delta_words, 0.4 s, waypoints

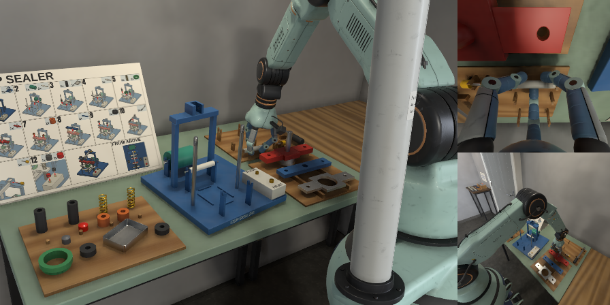R 120 542 1192, -9 99 13, -99 -8 -7, 25, tips 0 -21 146, 18 11 146, -17 10 149. Base. Camera 571, 3 43 90, 100 -7 0

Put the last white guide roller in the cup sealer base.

R up 3 close 4t500500500i500500500m505497499 B500500500
